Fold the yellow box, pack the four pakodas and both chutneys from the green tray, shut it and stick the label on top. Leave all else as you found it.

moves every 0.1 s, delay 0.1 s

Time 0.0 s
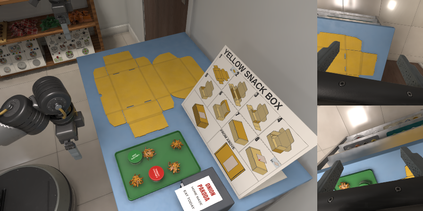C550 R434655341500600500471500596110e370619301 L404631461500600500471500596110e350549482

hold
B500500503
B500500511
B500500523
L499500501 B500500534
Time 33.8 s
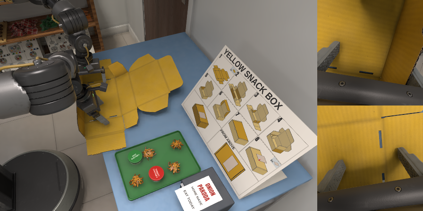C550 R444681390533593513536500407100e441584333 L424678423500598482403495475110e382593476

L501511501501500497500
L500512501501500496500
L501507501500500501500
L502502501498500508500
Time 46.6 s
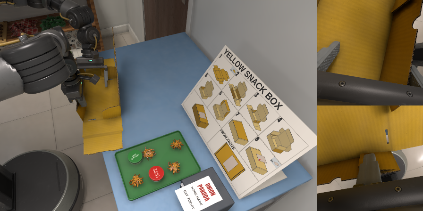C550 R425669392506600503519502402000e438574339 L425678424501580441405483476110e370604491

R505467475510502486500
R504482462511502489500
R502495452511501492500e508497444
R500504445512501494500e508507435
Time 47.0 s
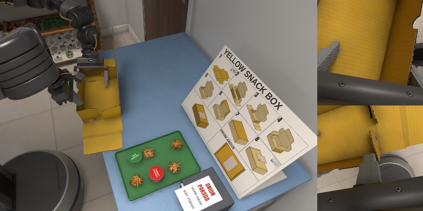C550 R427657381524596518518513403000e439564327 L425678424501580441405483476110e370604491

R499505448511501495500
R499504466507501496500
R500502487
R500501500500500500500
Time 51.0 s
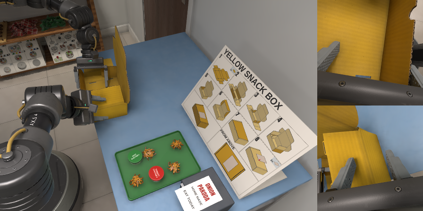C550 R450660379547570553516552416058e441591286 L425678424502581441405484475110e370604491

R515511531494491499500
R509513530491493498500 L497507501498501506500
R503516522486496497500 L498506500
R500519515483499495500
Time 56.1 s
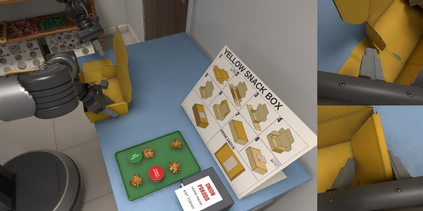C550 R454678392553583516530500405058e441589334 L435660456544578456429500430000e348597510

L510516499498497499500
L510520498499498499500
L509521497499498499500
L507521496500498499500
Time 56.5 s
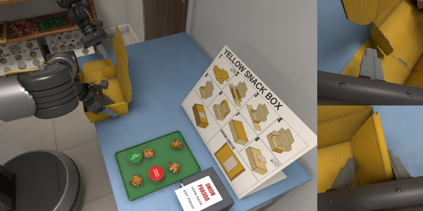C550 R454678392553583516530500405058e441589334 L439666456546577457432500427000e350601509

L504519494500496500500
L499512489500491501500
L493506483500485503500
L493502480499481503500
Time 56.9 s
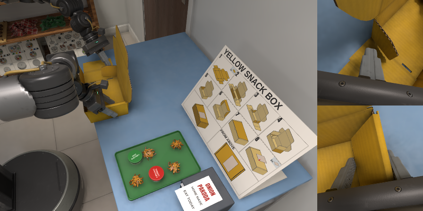C550 R454678393553583516530500405058e441589334 L440672453549577460438499421000e351606507

L496500481498480502500
L499501482496480501500
L501500484496480501500
L503501486496480501500
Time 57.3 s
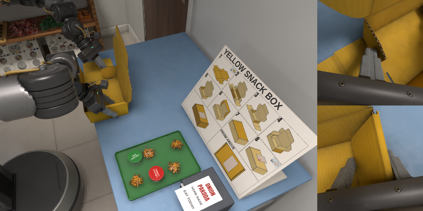C550 R454678392553583516530500405058e441589334 L439672445557578473465494407000e353610505

L504501486495481501500
L504501487495481501500
L504499488495481501500
L507499489496480500500
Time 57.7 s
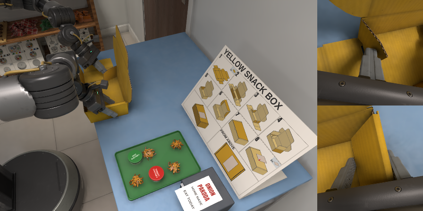C550 R454678393553583516530500405058e441589334 L440673440562577483488488402000e357612501

L509500489495480500500
L510500490495481500500e520501480
L512500491495481500500e521500478
L521500491497482501500
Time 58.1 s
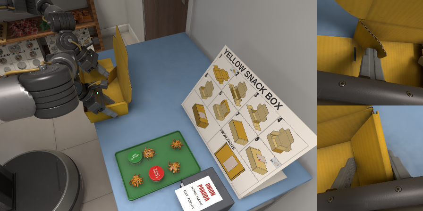C550 R454678392553583516530500405058e441589334 L443672436565576495514481403000e364614495

L527497491498485502500
L513482496499492504500
L488467503498498507500e509465501
L466463511498502511500e500447516
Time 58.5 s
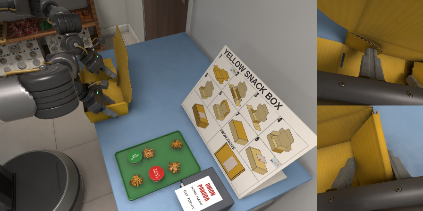C550 R454678392553583516530500404058e440589334 L449669434562578503530479407000e373612485

L455470515498503514500e494438520
Re500503500 L449479516498503517500e488438521
R500502500 L446484516497503518500e483443520
R500502501 L448492515496503517500e480458519
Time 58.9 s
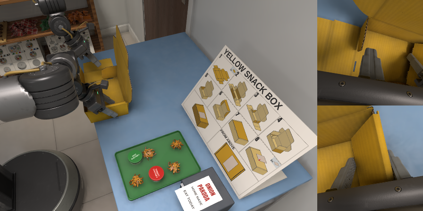C550 R454678393553583516530500405058e441589334 L432657439547588498531481407000e371590491

L451498513496503515500e478477521
L453507509495503513500e479496520
R500502500 L454511506495503512500e480504519
L458515503495503511500e483509516
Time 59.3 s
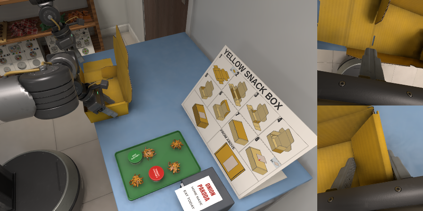C550 R454678393553583516530500405058e441589334 L411657443529595490531481407000e362580501

L464519502495503510500e485513514
L479527500e492520508
L494535499e500524502
L508535500
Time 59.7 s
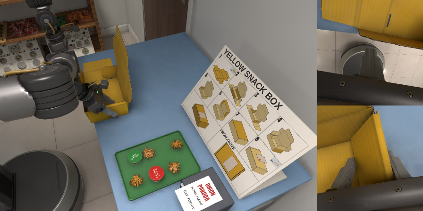C550 R454678393553583516530500405058e441589334 L402665443520597485531479407000e358584504

L515528504500500500500
L524515508501499498500
L532502509502499496500
L537495501504499495500
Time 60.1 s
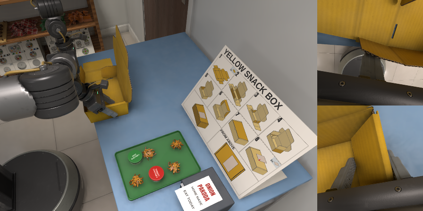C550 R454678393553583516530500405058e441589334 L409675445521597486531480407000e360592503

L537493491506499496500
L532495477506499499500
L525496467504500502500
L514498461500501508500
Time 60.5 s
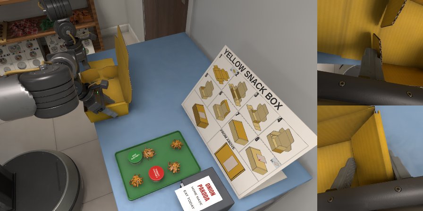C550 R454678393553583516529500404058e440589334 L422673441524597493531485406000e369590494

Re500502498 L504500461497502513500e526495465
L493502466495502514500e519492472
Re500502500 L487500475496502510500e512488482
L491483490500500500500
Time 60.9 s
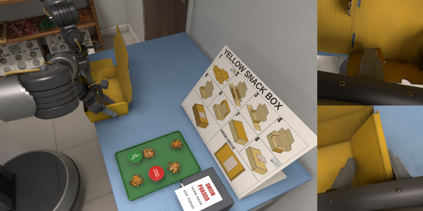C550 R454678393553583516530500404058e441589334 L422673426507599488531486406000e380587479

L501463504503499489500
L504460515505501484500
L503467519504505484500
L501481521504510486500
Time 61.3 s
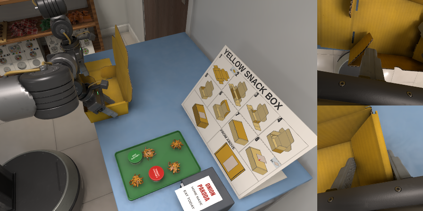C550 R454678393553583516530500405058e441589334 L422661428522597492528486405000e378579483

L502489522503514487500
L501494522503517489500
L501495523503517489500
L500495523503517489500
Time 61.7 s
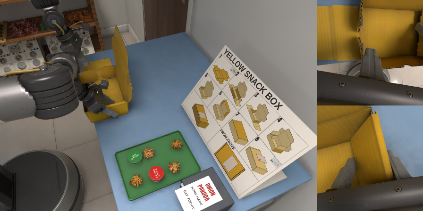C550 R454678393553583517530500405058e441589334 L423656437536593491507488401000e370577493

L500495522502516490500
L500496515501511493500
hold
hold
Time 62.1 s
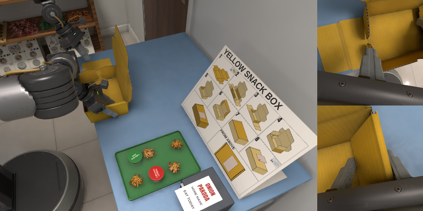C550 R454678393553583516530500405058e441589334 L422654444545588486488490401000e359579503

hold
hold
hold
L504500498498507496540
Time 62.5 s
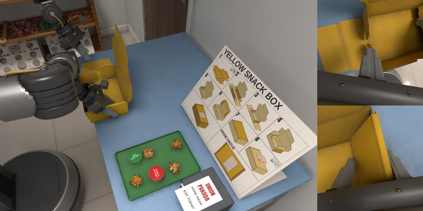C550 R454678393553583516530500405058e441589334 L422654444545588486488490401000e359580503

L507501497496514493540
L507502497494518491540
L507501497494518491540
L506501497494518490540
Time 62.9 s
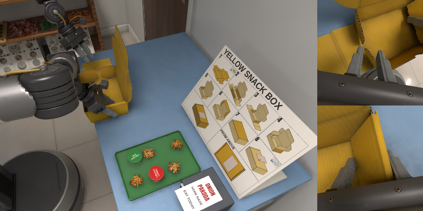C550 R454678393553583516530500405058e441589334 L425655443549583473470487406032e353584507

L506501496494518490535
L505501497494518490500
L506500497494518490500
L505500497494518490500
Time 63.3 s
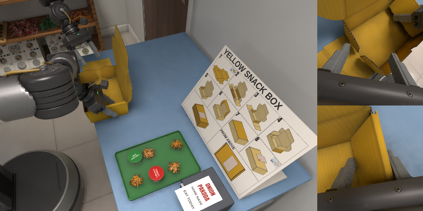C550 R454678393553583516530500405058e441589334 L427655441551574455446486417074e346592512

L504500496494518490500
L503500497494518491500
L503501497494518491500
L503501497494518491500
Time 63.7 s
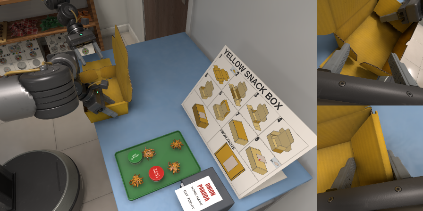C550 R454678393553583516530500405058e441589334 L429655440546563438426489434074e343597513

L503501496494518490500
L503500497494519490500
L502501497494518491500
L505503497492514491500
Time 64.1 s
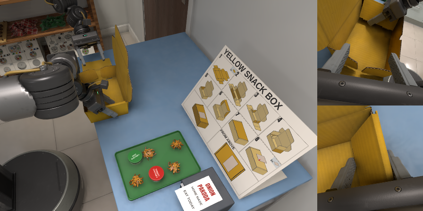C550 R454678393553583516530500405058e441589334 L430655439536552423411496455074e345600512

L507507495488510492500
L507513495485506493500
R501500500 L505517494484502494500
R501497500 L502521496488500496500
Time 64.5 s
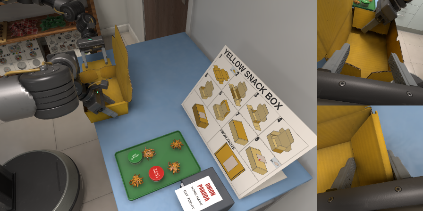C550 R454678393553583516530500405058e441589334 L432659437530535411405500468074e348607508

R501494500 L501522498
L501514500
hold
hold
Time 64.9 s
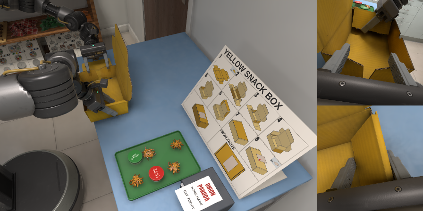C550 R454676393554583517530500405058e441588334 L433663437531526409405501468074e349616505

hold
R501500500 L499508500
R501499500 L499508500501500501472
R501498500
R502497498 L499509500
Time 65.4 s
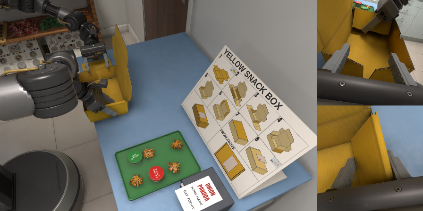C550 R454676393554583517530500405058e441588334 L433664437531526409405501468073e348616505

R504498494500499500500 L499508499
R506499491500498500500 L498506499501499501500
R507500489500497500500 L496506499
R506500491 L496506500
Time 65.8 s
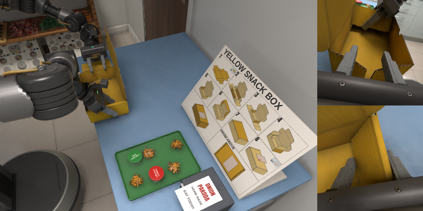C550 R456675391554583518531500405058e442587330 L432665437532526409405501467046e348617505

hold
hold
hold
hold
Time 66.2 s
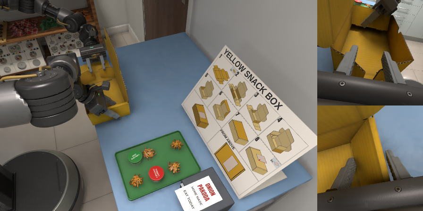C550 R457675389553583519533500406058e442587328 L432665436532526409406502467046e348617506

hold
R500500501500499500472
R500500503
R500501505500498500500
R499501507500498500500
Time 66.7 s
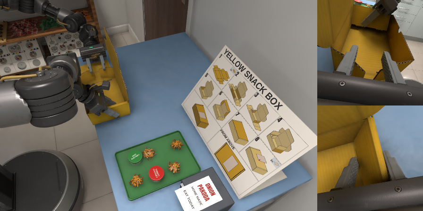C550 R457675389553582519533500406041e442587328 L432665437532526409406502467045e348617506

R496501509500496500500
R497501509500495500500
R497501508
R497501506500497499495
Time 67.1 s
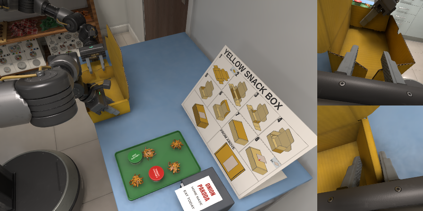C550 R457675391552583520534501406034e442587328 L431665437532526409405501467044e347617506

R497500505500497499500
hold
hold
hold
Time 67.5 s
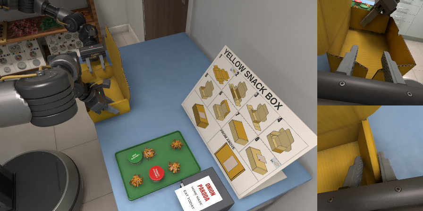C550 R456675391552583520536500407030e442587328 L431665437532526409405501467045e347617506

hold
R500501502 L498502501501498502529
L496497502501496502500
L494493503501495502500
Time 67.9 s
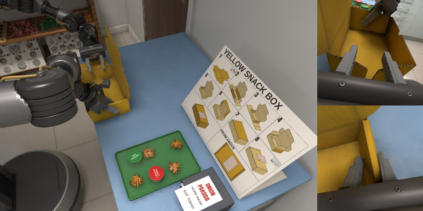C550 R456675392552582521537500407030e442587328 L431664437533527409406501466055e347617506

L493493502500495501500
L496499501
R500500499 L498507498
L501510495
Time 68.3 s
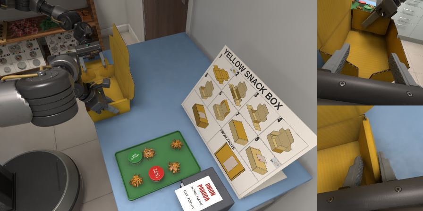C550 R456675392552582521537501407029e442588328 L429663437538527411408500461074e342617509

L502507493
L501507494
hold
hold
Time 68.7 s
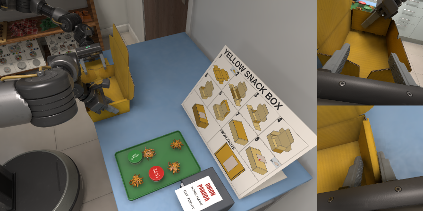C550 R456675392553582521537501407029e442588328 L430664435538526411408501461073e343618508

hold
R501500499 L499508499501500502476
R501500498 L499509500
L499509499
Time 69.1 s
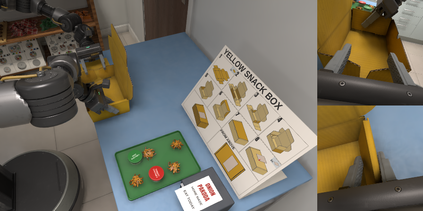C550 R456675391553582521537501407029e442588328 L430665435538527411408500461062e343618508

L500506500
hold
R501501500
hold
L500505500
hold
R502501499499500500471
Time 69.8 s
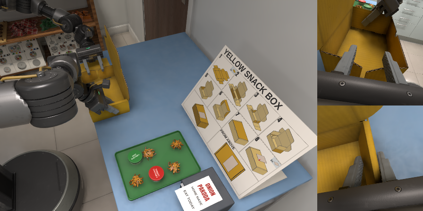C550 R456675391553582521537501407029e442588328 L430665435537527411408500461050e343618508

R504501498
R506502497500499500500
R506502498501498500500 L499505501
R506502498500499500500
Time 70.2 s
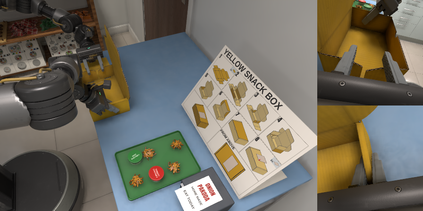C550 R457675390552583522538501407009e442588326 L430665435537527411408500461049e344618508

hold
R503501499
R503501498 L500505499
R503500498
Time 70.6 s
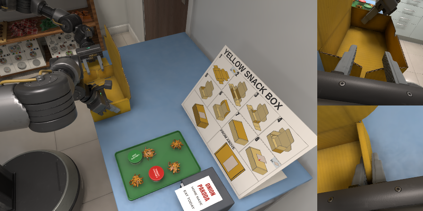C550 R458675391552583523539501408008e443588325 L430665435538527411408500461050e343618508

hold
hold
R502502498496501498500
R503505497492501497500
R503507496488501496500
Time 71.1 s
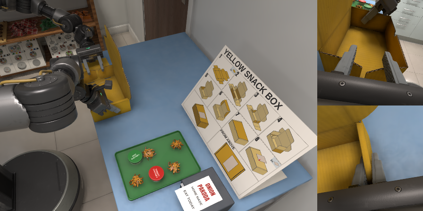C550 R458675390552582522539500408008e443588325 L430665435538527411408500461050e343618508

R503508495486502495500
R503509495487503495500
R503509496
hold
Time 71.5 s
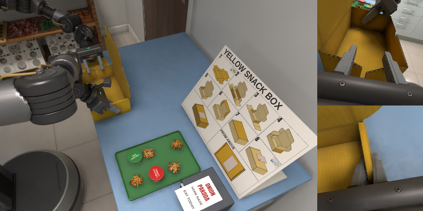C550 R458675390555582517540492409011e442587330 L430665435538527411408500461049e344618508

R502509497492502498500
hold
hold
hold
R503510499496502499539
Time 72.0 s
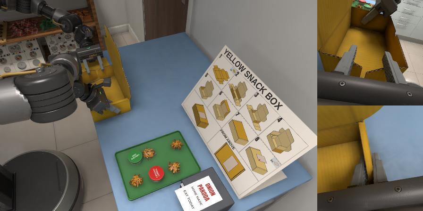C550 R458675390555582517540491409011e441587330 L430665435538527411408500461049e344618508

R503512501500502501500
R504513504504502503500
R504513505504502502500 L500505500500500501500
R505511507503501500500
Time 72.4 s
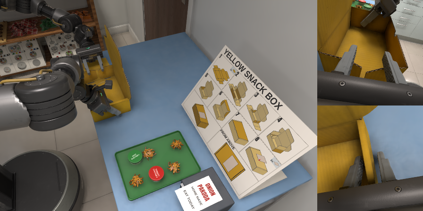C550 R458677391551584521540499409036e442588326 L430665435538527411408500461049e344618508

R503510507e499506508
R503509508e498504512
R503508508
R503504505
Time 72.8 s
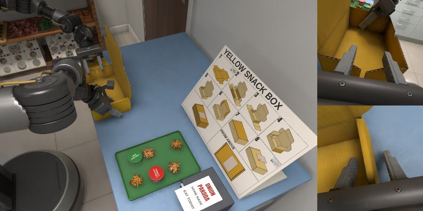C550 R458677392548585523541501409050e442589325 L430665435537527411408500461049e343619508

R504500500501502496500
R505495498
R506492496
R504494497
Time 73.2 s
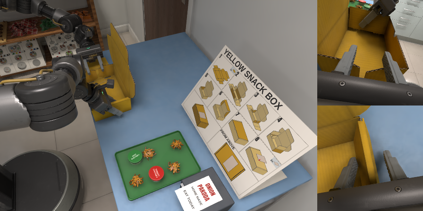C550 R459676392550584523540501409050e443588326 L430665435538527411408500461049e343619508

hold
R501500499
hold
hold
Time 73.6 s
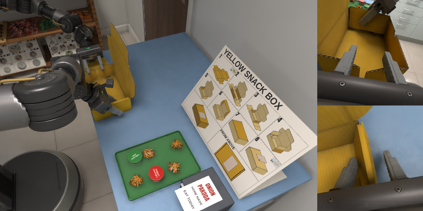C550 R459674391552583523540500408050e443587325 L430665435538527411408500461049e343619508

R503502503500499500460 L500505500501500501494
R504504505500498500460
R504504503500498500460 L500506500
R502503500500499500462 L500506500500500500500
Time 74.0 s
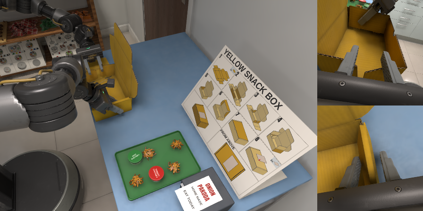C550 R460675392551582524541501409030e443587325 L430665435537527411408500461043e343619508

R502502498
L499506500
hold
hold
hold
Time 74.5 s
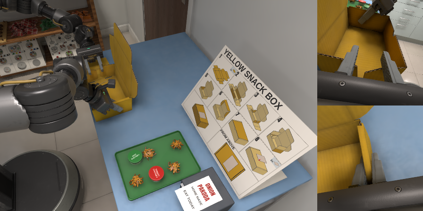C550 R461675392551582524542500409008e443588324 L430665435538526411408500461043e343619508

hold
R501502500500500500509 L499506501
R502503499
R502506499
R502509500
R501512500
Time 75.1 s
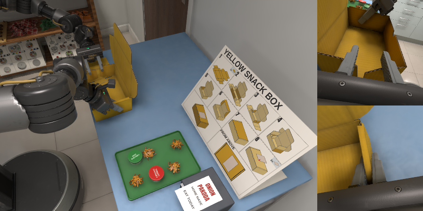C550 R461675392552582524542500409009e443588324 L430665435538526411408500461043e343619508

R501514499500500501509 L500506499
hold
hold
R502510500
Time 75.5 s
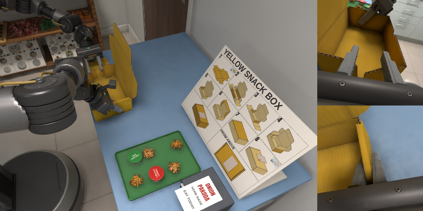C550 R460677392550584523541500409009e443589324 L430665435538527411408500461043e343619508

hold
hold
R502507500 L501502503501499501531
R502504500 L502497506501498501500
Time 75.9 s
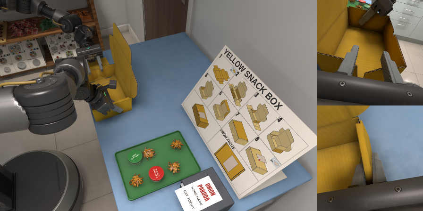C550 R460677392549584523541500409009e443589324 L430665435538527411408500461043e343619508

R502501500 L502493508
R501498501 L503491508500498500500
R501498501 L503498506
L502506502
